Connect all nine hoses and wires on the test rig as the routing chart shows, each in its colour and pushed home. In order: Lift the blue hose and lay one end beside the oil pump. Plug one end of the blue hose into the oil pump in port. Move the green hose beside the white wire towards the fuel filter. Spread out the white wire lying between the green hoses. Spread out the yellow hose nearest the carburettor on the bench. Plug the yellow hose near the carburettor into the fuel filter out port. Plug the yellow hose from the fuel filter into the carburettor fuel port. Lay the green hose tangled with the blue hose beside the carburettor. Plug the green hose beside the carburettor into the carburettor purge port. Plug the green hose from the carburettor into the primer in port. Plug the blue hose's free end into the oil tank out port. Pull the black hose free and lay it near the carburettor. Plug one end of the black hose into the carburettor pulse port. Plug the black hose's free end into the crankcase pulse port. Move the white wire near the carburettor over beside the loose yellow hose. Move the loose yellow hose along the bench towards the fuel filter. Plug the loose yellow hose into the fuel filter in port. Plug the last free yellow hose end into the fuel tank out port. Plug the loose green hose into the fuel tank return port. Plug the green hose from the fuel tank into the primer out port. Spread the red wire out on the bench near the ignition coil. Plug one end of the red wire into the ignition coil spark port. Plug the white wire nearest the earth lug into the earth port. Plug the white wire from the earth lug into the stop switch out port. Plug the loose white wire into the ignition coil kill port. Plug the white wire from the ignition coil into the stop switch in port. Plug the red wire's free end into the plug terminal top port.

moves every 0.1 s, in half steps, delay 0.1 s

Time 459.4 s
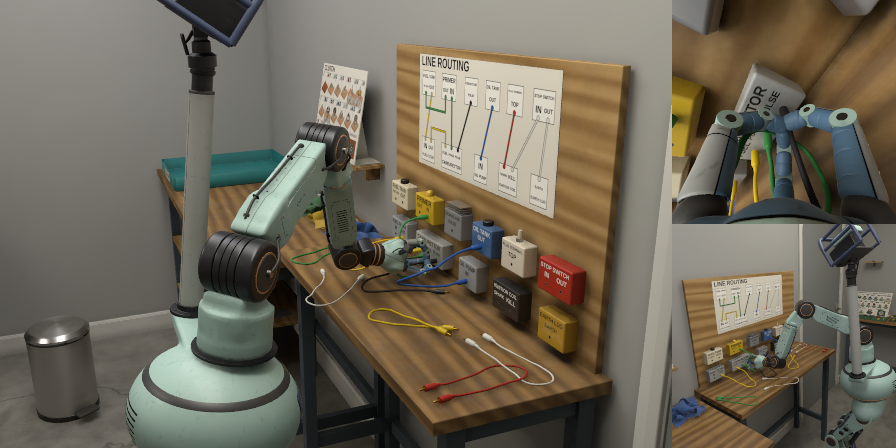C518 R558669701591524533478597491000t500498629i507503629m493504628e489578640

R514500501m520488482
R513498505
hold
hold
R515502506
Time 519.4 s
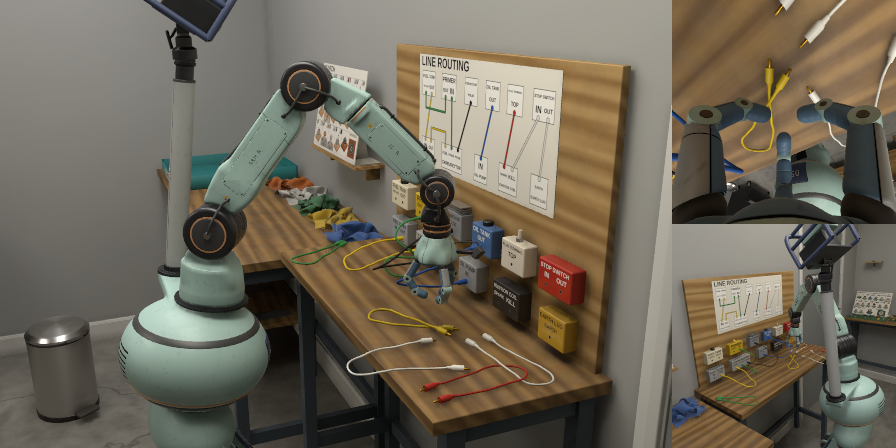C518 R550661613500600500429500430032t500476633i521512633m479512633e483543625

R532554471
R534558471500504498500
R531556475
R518548484
R508540494498502500500
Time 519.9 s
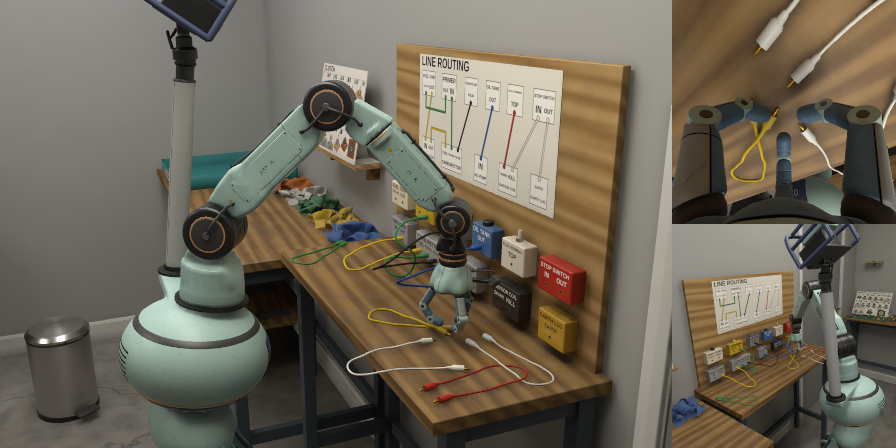C518 R558675606500600501427500432032t500476633i521512633m479512633e494553620

R502530499
R500524502
R494514507
R489504512
R486498515
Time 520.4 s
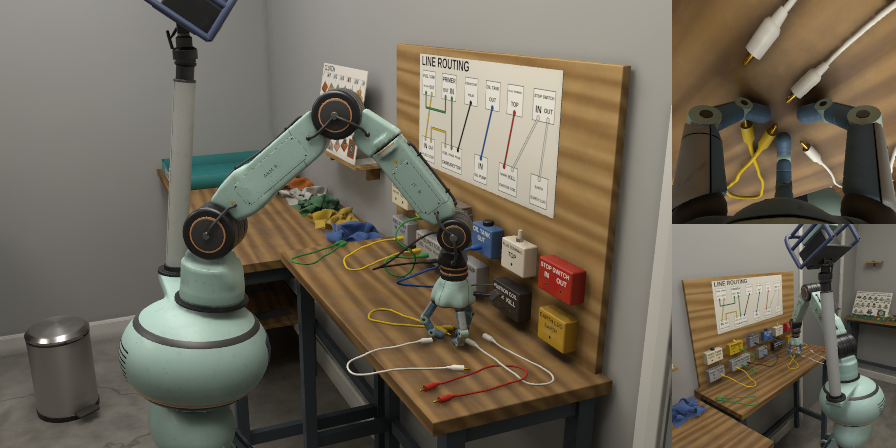C518 R558681607500600500426500432032t500476633i521512633m479512633e498557620

R486496517
R486498515
R486498515
R484500515
R487500513
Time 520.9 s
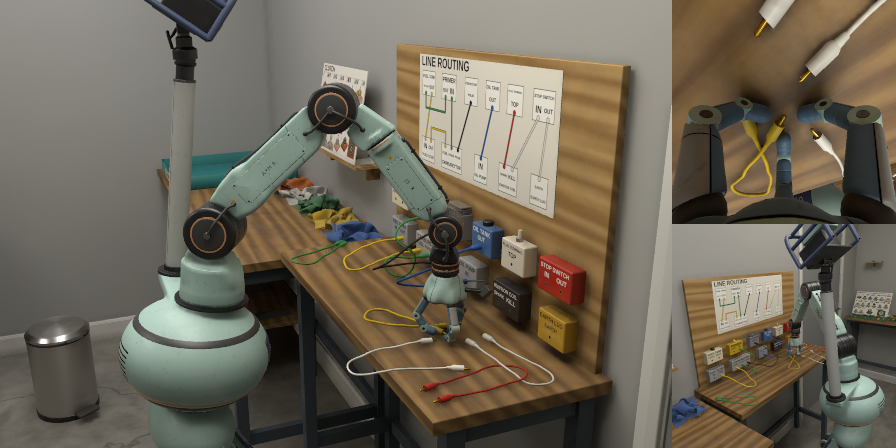C518 R554681611500600500426500432032t500476633i521512633m479512633e496554622

R492500508
R497500503
hold
Rt500506500i495497500m505497500
Rt500502499i499499499m502499499
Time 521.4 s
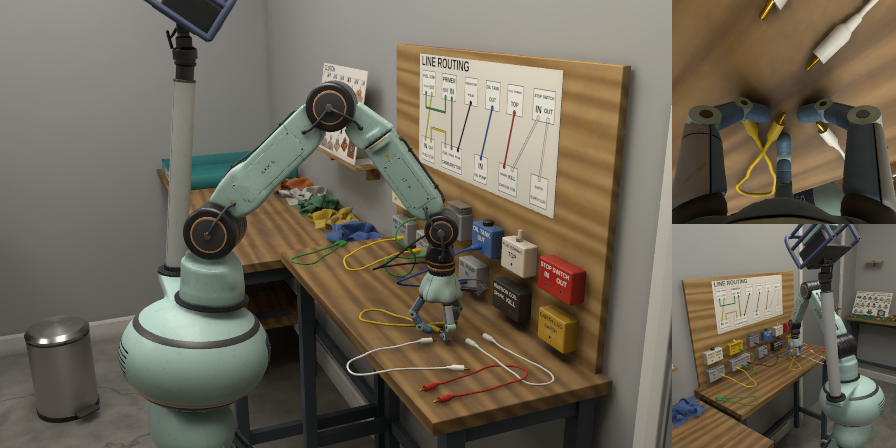C518 R552681612500600500426500432032t500476633i521512633m479512633e495553623

Rt500504498i495497497m505497497
Rt500506497i491495495m509495495
Rt500508496i489493493m511494493
Rt500507497i491495495m509495495
Rt500504499i496497498m505497498
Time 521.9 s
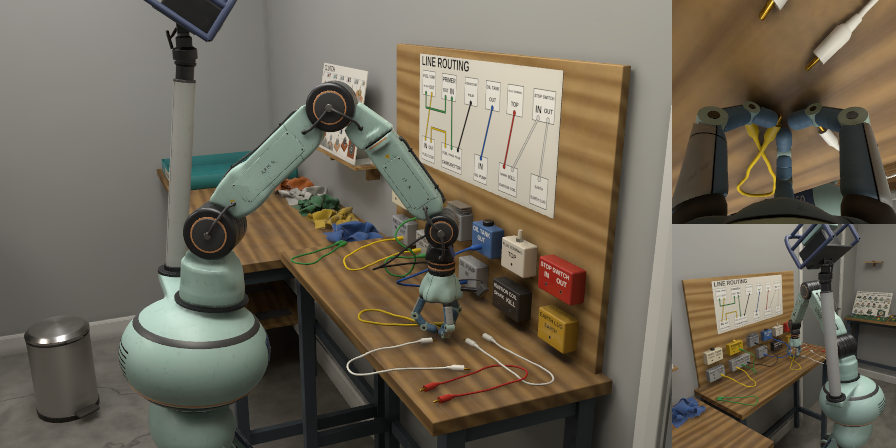C518 R552681612500600500427500432010t500484629i510506627m490507628e495553623

Rt500504500i498499501
Rt500505499i498499501m503496499
Rt500506498i497498500m505495498
Rt500506498i496498499m506494497
Rt500506498i496498499
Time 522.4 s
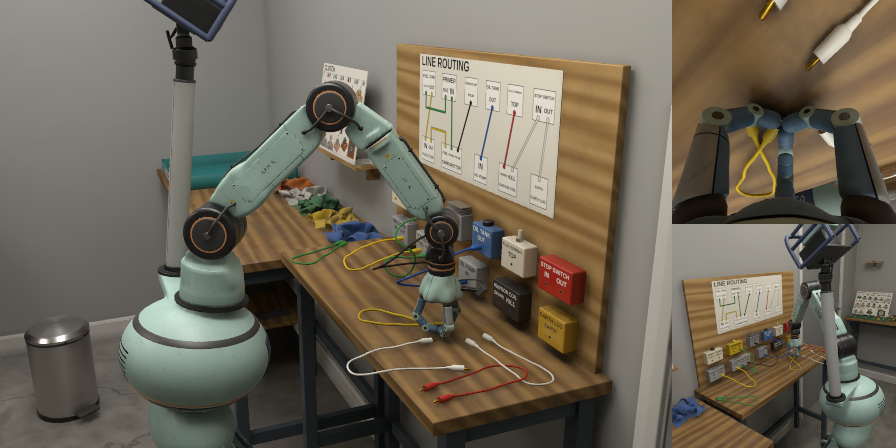C518 R552681612500600500427500432003t500488630i506503627m493506628e495553623

Rt500506497i495498498m505495497
Rt500505498
Rt500503500i498500501m502497500
Rt500501501i500502502m499498501
R500500500m500498501
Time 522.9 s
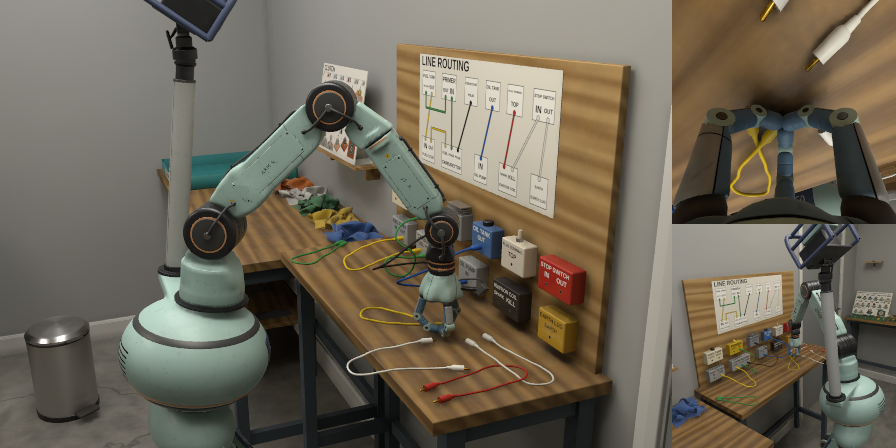C518 R552681612500600500427500432000t500490630i507502628m494505629e495553623

R498488500500498500500t500501500i499501501
R498474500
R496462499500496500500t500502499i498499499m502498498
R494454501500494500500t500503499i497499499m503498498
R500504500500500500500t500503502i498500503m502499502
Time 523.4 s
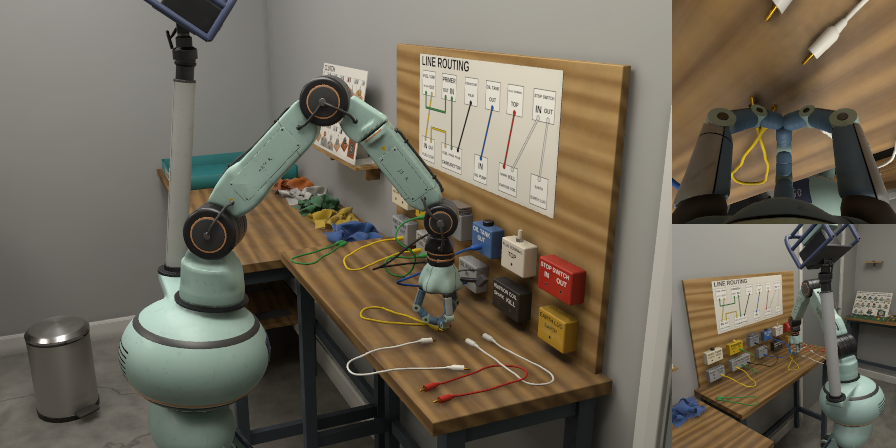C518 R552674612500600500428500430000t500491631i507503630m493504630e492550623

Rt500503502i498500503
Rt500504501i497499502m503498502
Rt500503498i497498498m504498498
Rt500507495i492495494m508495493
Rt500509493i489494491m511493490
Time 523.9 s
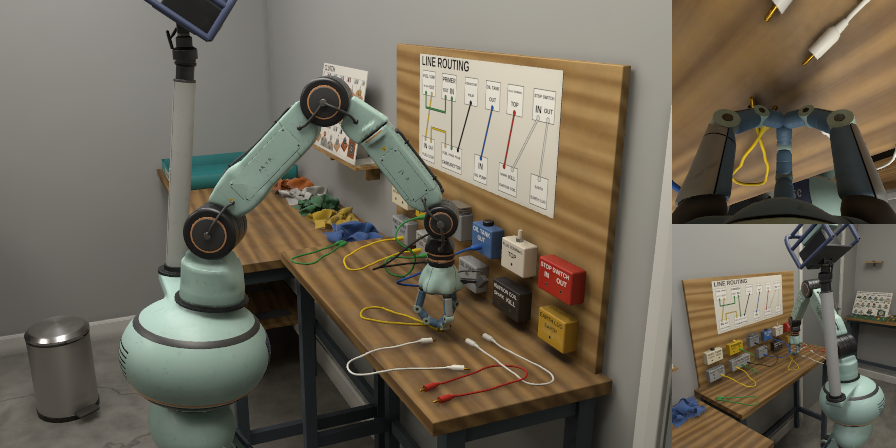C518 R552676612500600500428500431000t500492634i506504634m493504634e492551623

R500490500t500505495i494496494m507496493
R500476502t500494498i504503498m496502498
R492462508t500485500i514508500m487507500
R483456512500502500500t500484501i515509501m485508501
R476454515
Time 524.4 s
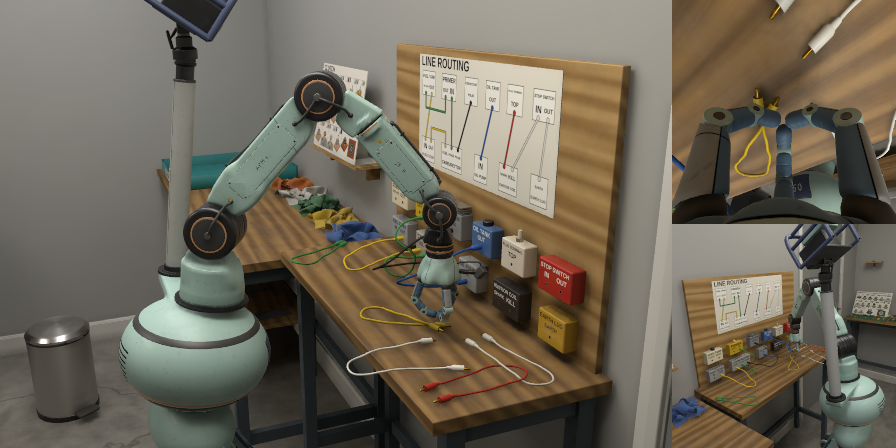C518 R551670613500600500428500431014t500484632i512507631m488507632e489548624

R473452516t500495500
R476458515
R481470512502502500500
R490484508
R497494503
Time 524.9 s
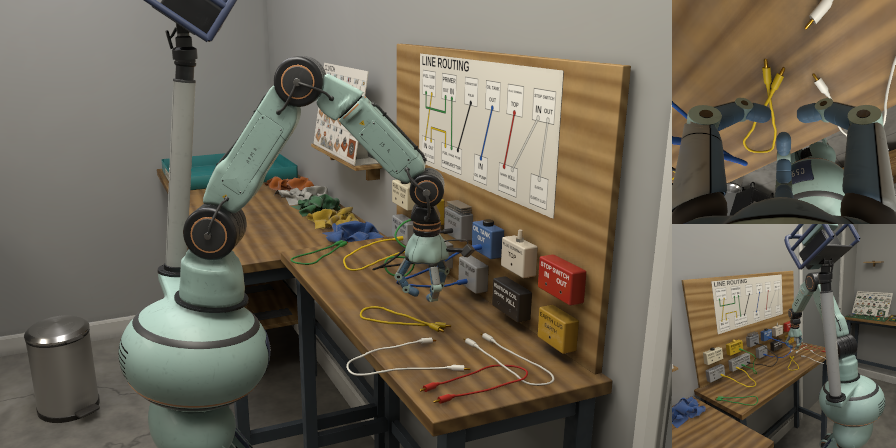C518 R545659617501600500427501432033t500476633i521512633m479512633e479541626

hold
hold
hold
R501500504500508500500t500498500i502501500m498501500
R502500507500516500500
R503502511498524501500
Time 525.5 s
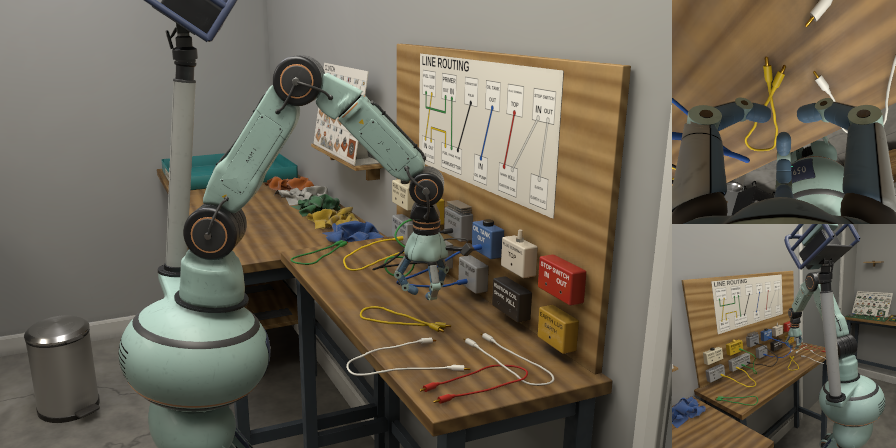C518 R545659618500600501425501434033t500475633i521512633m478512633e479540626

R505502514498530501500
R505500514500526500500
R502500509500518500500
R501500504500510500500
hold
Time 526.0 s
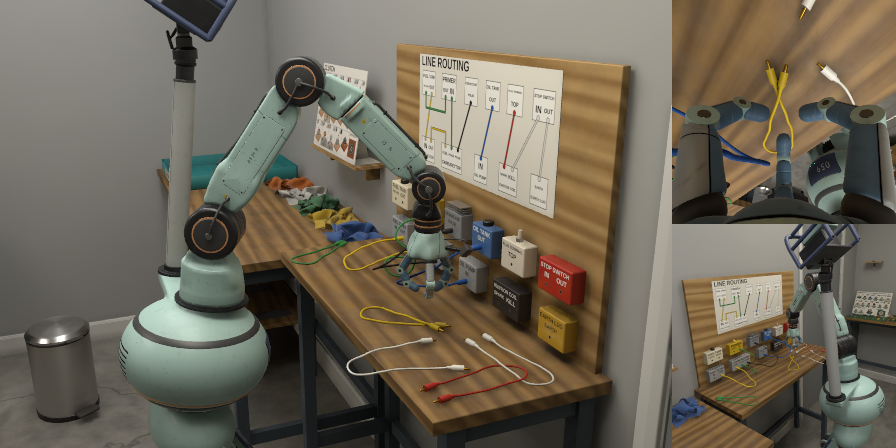C518 R546659621500600500412499452037t500474633i523513633m477513633e480541627

R500500500
hold
hold
R504514493
R510532484500502500500
R516550475500506500500
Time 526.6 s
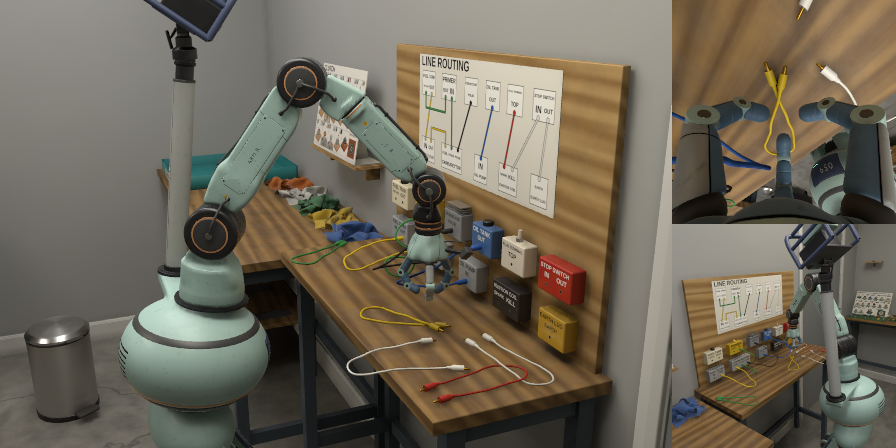C518 R546661620500600500412500453037t500474633i523513633m477513633e480541627

R520560470500508498500
R519562474500506498500
R514556483
R509544490500502500500
R503532497
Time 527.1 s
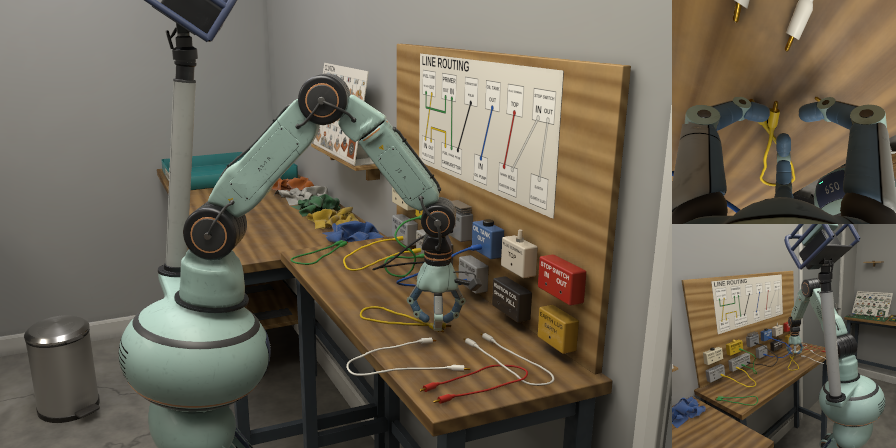C518 R550675614500600500410500457037t500474633i523513633m477513633e491550624

R493522496
R483514494
R476506488
R473500485t500502500i499500500m501500499
R476486488t500504499i496498499m505498498
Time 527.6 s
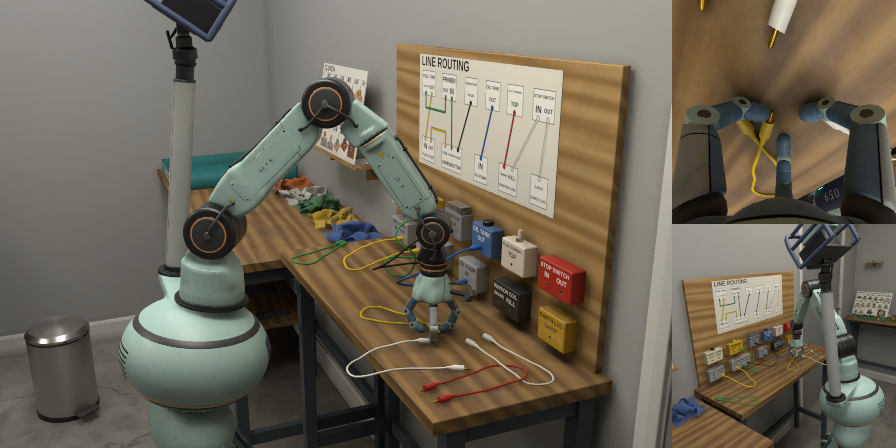C518 R548681612500600500409500458037t500474633i523513632m477513633e493552622

R483470494t500507497i492496496m508496496
R490454500t500508496i489494494m511494494
R490442506t500498501i501501501m498501501
R489434510
R487434513
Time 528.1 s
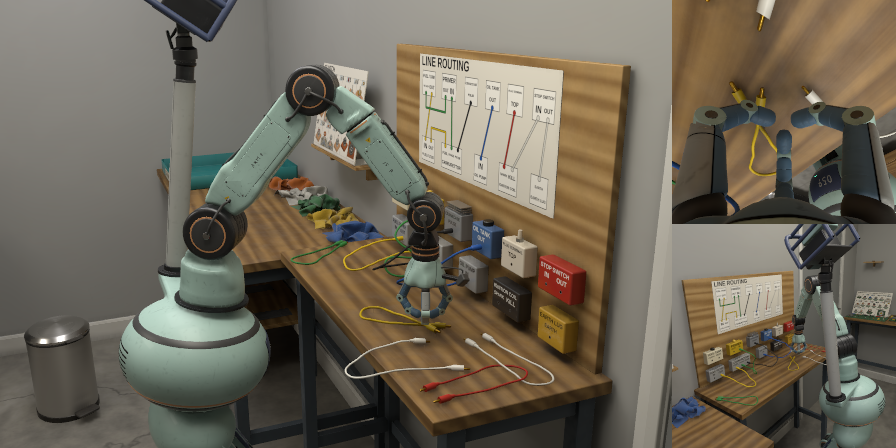C518 R543670611500600500409500458023t500479631i516510630m484510630e486545623

R487446511
R490462508
R495482505
R500494502500500500500
hold
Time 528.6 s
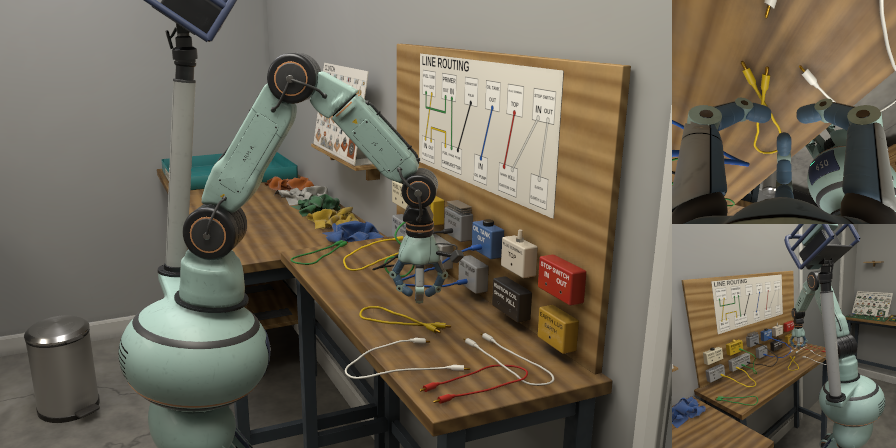C518 R540659613500600500409500458032t500476633i520512632m479512632e476539625

hold
hold
R503500505500494500500
R505500512500486500500
R510500519500478500500
R511500523500472500500
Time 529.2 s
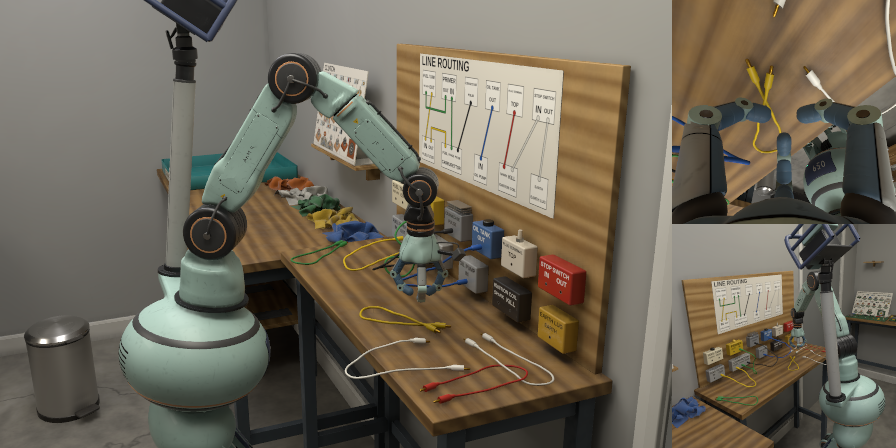C518 R541659615500600500412500452032t500476633i521512632m479512632e477539625

R509500521500476500500
R505500514500484500500
R502500507500492500500
hold
hold
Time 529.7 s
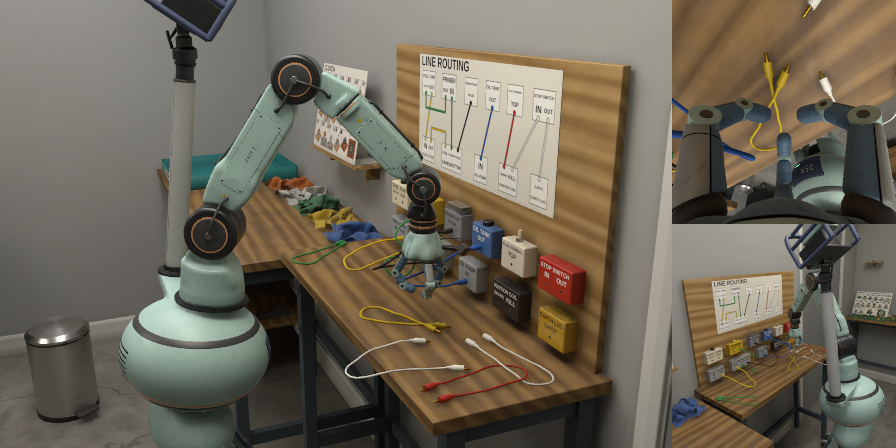C518 R543659619500600500421500438032t500476633i521512632m479512632e478540627

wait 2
R505514495500504500500
R513530489500508500500
R523544481500512500500
R528552476500516500500
R526558476500516500500
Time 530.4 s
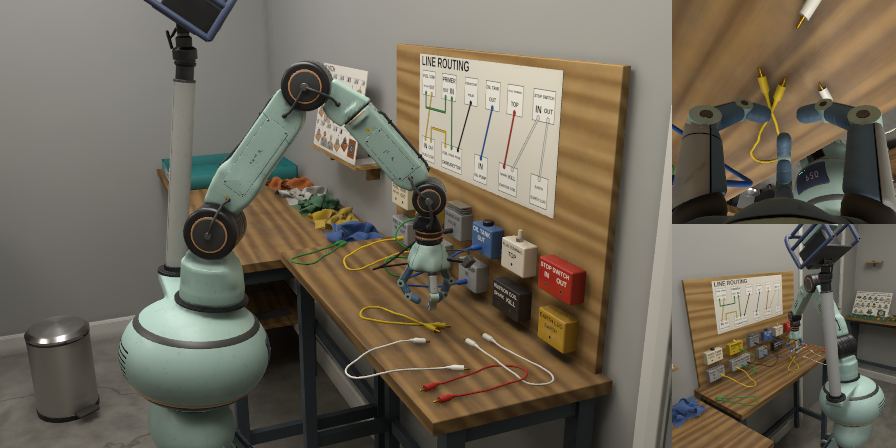C518 R547666616500600500417500444032t500476633i521512632m479512632e483543626

R524558479500516500500
R515548487
R507538496500504498500
R500530500
R498522501
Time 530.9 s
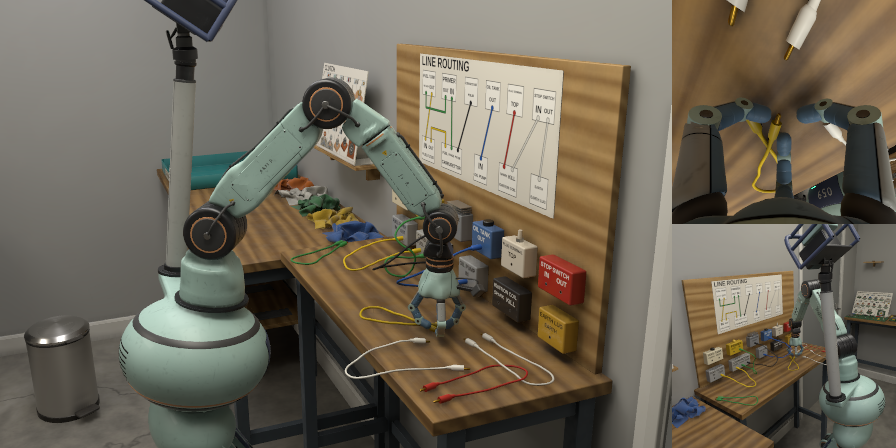C518 R551679612499600501412500452032t500476633i521512632m479512632e494552623

R494512507500490500500
R491504512500480500500
R488500516500476500500
R486500515500476500500
R487500513500478500500
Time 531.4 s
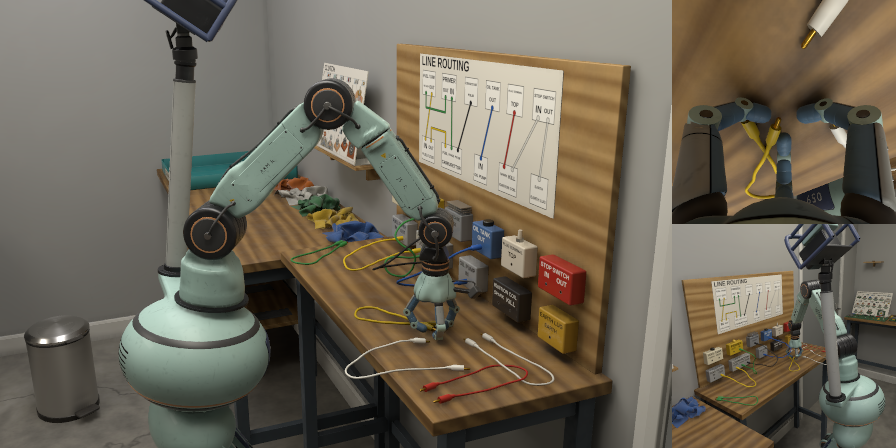C518 R549681614500600500418500442032t500476633i521512632m479512632e494552624

R489500512500480500500
R494500507500488500500
hold
hold
hold
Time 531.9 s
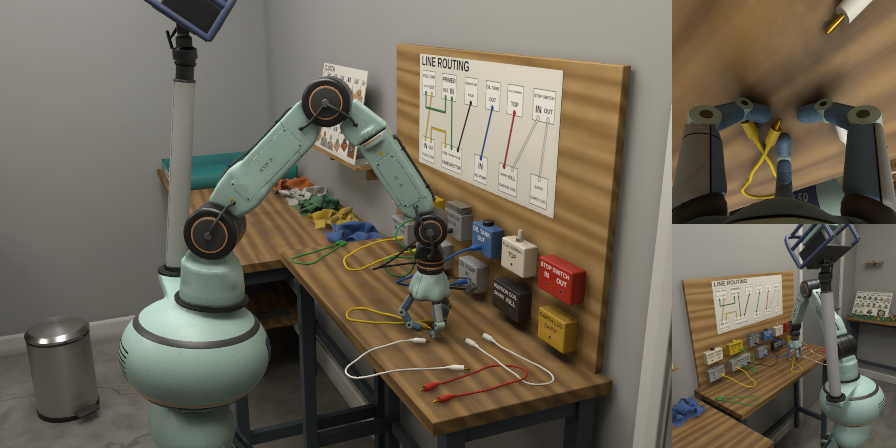C518 R547681617500600500427500432032t500476633i521512632m479512632e493551625

hold
R493500504500490500500
R486500509500480500500
R483500512500476500500
R483500510500478500500
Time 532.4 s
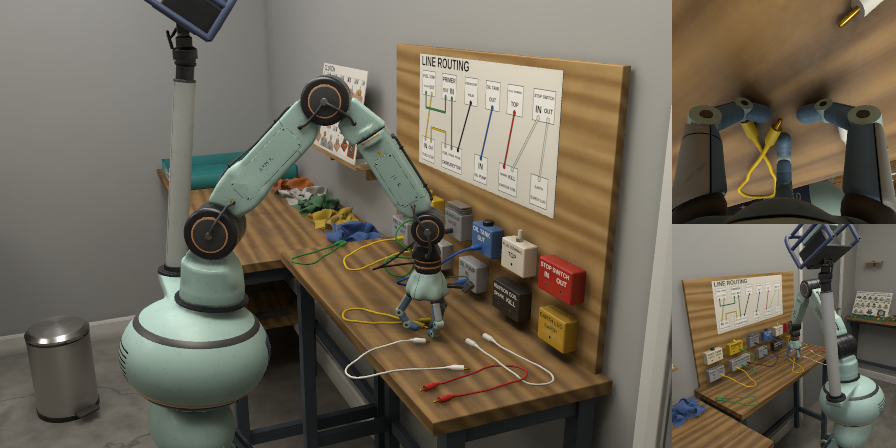C518 R545681618500600500434500425032t500476633i521512632m479512632e492550625

R490500506500486500500
hold
hold
R500500500
hold
hold
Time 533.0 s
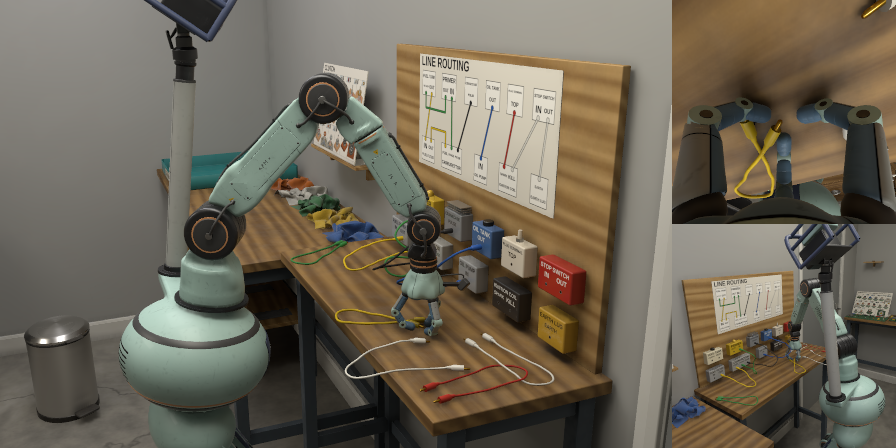C518 R543681619500600500440500420032t500476633i521512632m479512632e491550626

R502488500t500498500i502501500m498501500
R501478502498502501500
R499480504495510503500
R495488503492518506500
R493492502490522508500
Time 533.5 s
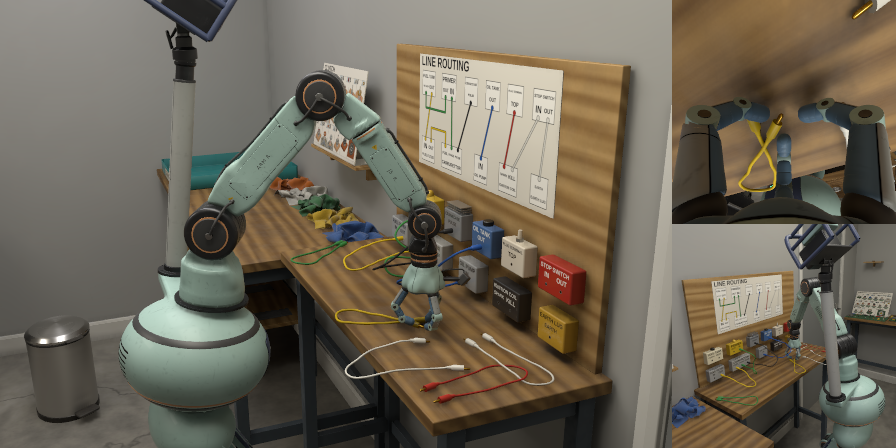C518 R543678619499600499438498422036t500474633i522513632m477513632e490548627

R493496504489524510500
R493498504491524510500
R493496504491524510500
R493496504491522510500
R491498504493522513500
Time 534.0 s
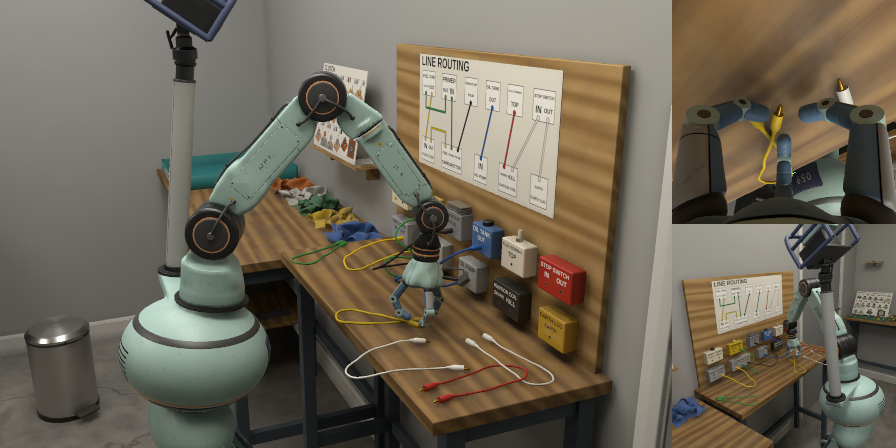C518 R541677620489599491423486438036t500474633i522513632m477513632e491549629

R493496504493524513500
R493496504493524513500
R493496504493522513500
R493498502493520511500
R495508503496516507500
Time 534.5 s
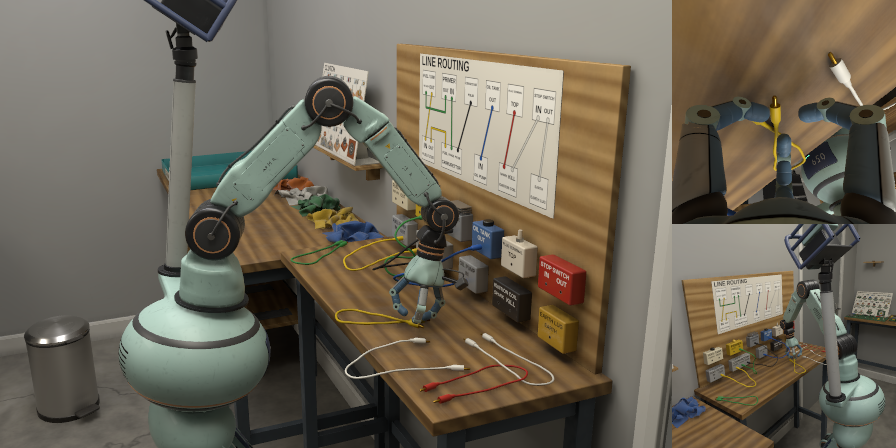C518 R538676621476596488414473457036t500474633i522513632m477513632e494552630

R496518501499510504500
R493516494500506502500
R490510489500506500500
R485506484500508500500
R480502481500510500500
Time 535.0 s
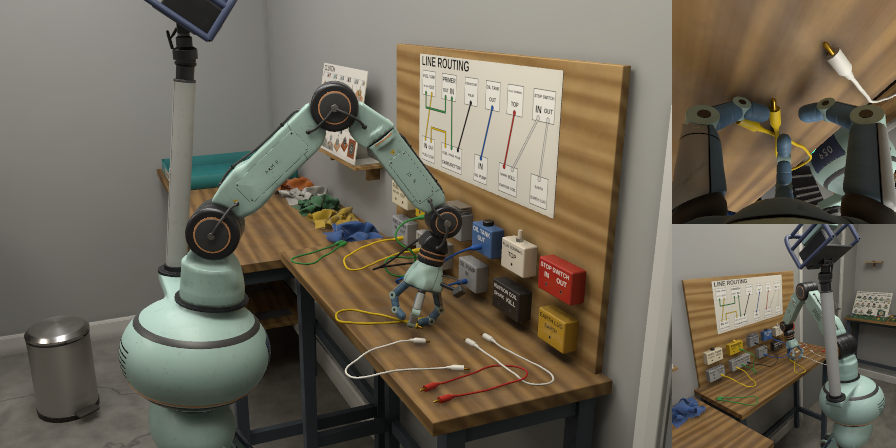C518 R536678621471595489411469466036t500474633i522513632m477513632e496554630

R478500482500512500500
R479500487500512500500
R478500489500510500500
R476498488500510500500
R474498488500512500500
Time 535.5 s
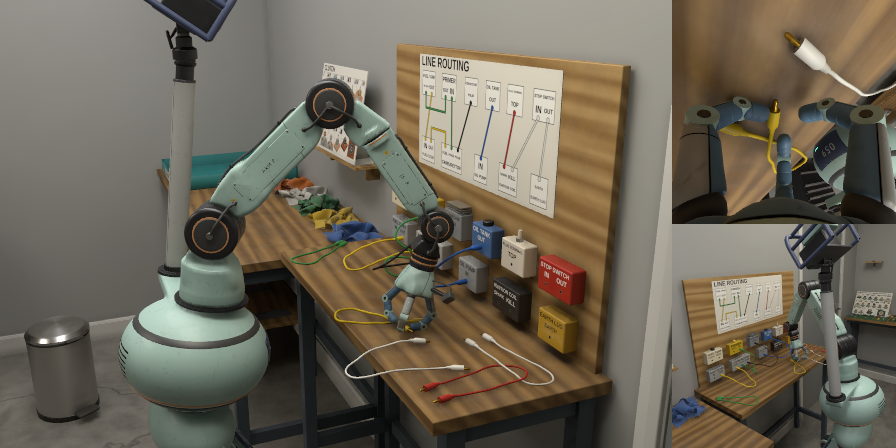C518 R531679616470595492408469476036t500474633i522513632m477513632e494552627

R476496490500510500500
R485484494501500494500
R497468497503488488500t500501500
R503454505504476483500t500504499i497498499m503498499
R504448515508468477500t500502500i499499500m502499500
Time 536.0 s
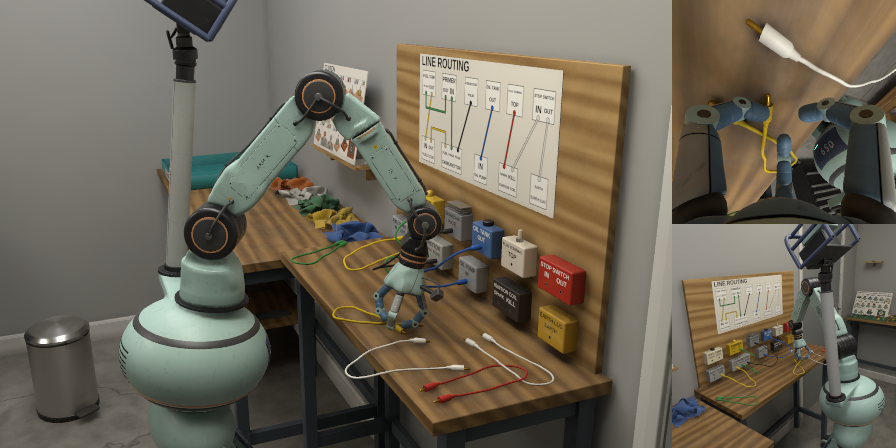C518 R526675614474597494406474477036t500474633i522513632m477513632e488547626

R505444522510464476500t500503498i496498498m504498498
R503448521510462478500t500499500i500500501m500500501
R502456519511468482500
R501468515510476486500
R500484508
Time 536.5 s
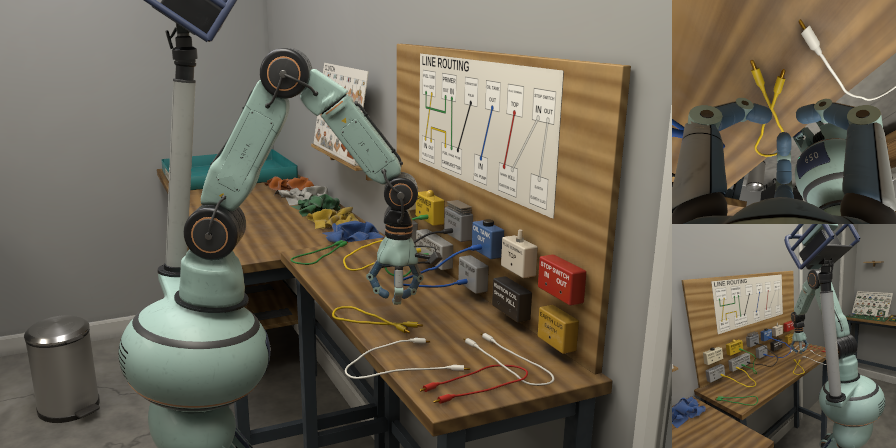C518 R528661619496600498415496447032t500476632i520512632m479512632e471536628

R500496502
R502500500500500500500
hold
hold
hold
R502500500500488500500
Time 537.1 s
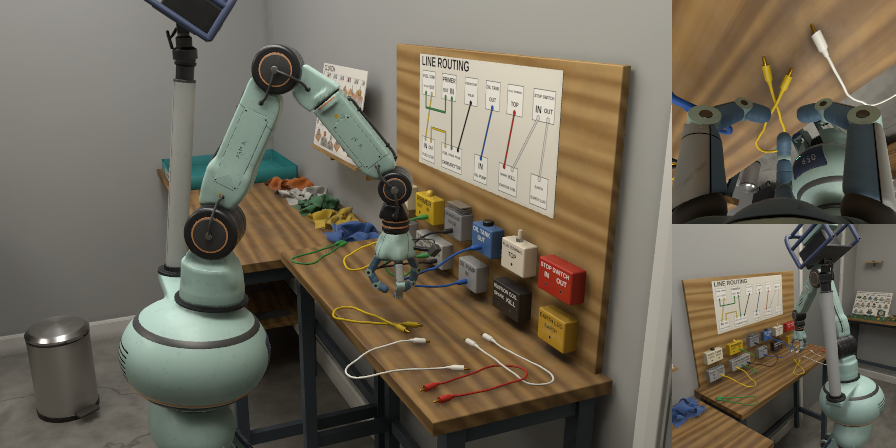C518 R528659620500600500418500443032t500476632i521512633m479512633e468534628

R504500501500476500500
R505500503500460500500
R507500504500444500500
R509500504500432500500
R509498504500426500500
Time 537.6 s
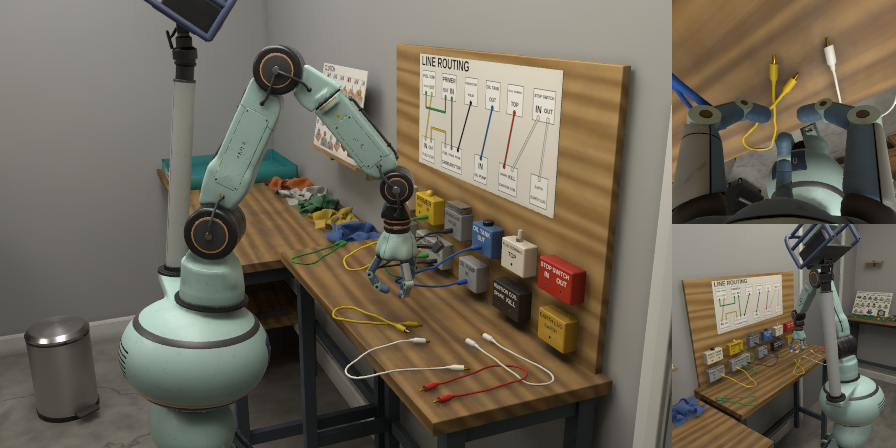C518 R529659621500600500438500421032t500476632i521512633m479512633e469535628

R509498504500424500500
R509498504500422500500
R510498502500424500500
R510496502500424500500
R509496504500422500500
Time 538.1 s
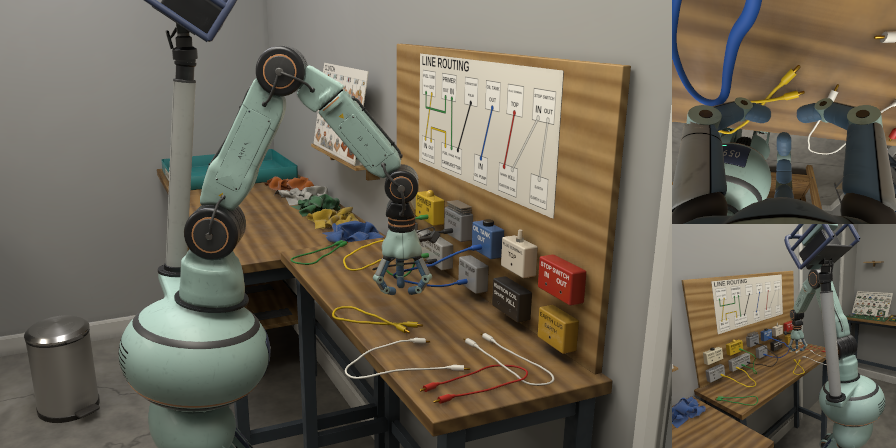C518 R532659622500600500505500400032t500476632i521512633m479512633e470535628

R511496505500424500500
R511498505500424498500
R509498504500422498500
R509496504498422500500
R511496505498424500500
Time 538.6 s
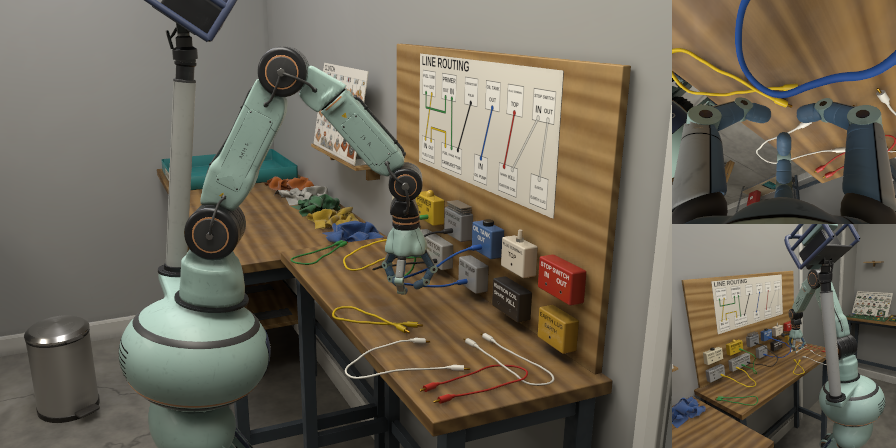C518 R535658623501600500571499429032t500476632i521512633m479512633e471536629

R512496503500424500500
R510496502500424500500
R510496502498424500500
R509496504498422500500
R511496505498422500500
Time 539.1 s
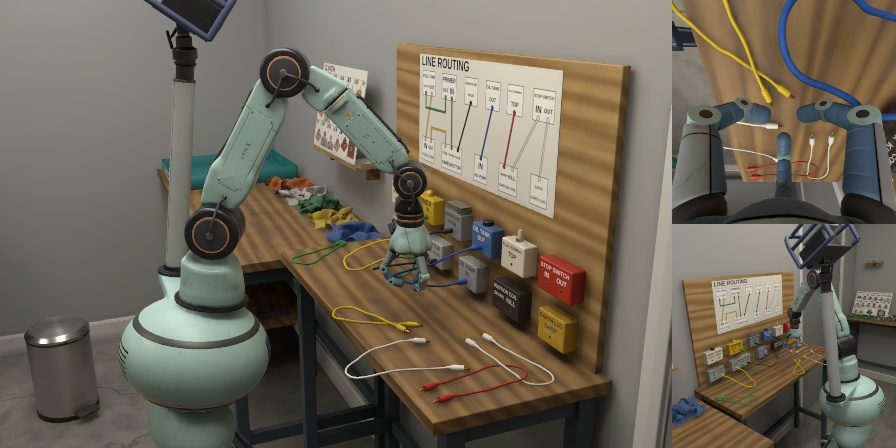C518 R538657624502600500600498494032t500476632i521512633m479512633e472536629

R511498505498424500500
R509502504498424500500
R509506504500422500500
R510508502500424502500
R510510502498426501500
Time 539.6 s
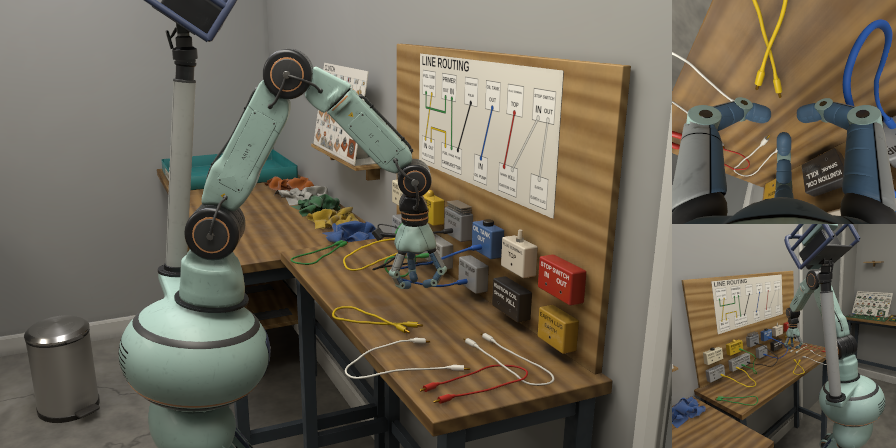C518 R540657625502600500578498562032t500476632i521512633m479512633e473537629

R510510502500430502500
R508510502500440502500
R506508501500456502500
R504504501500470500500
R502502500
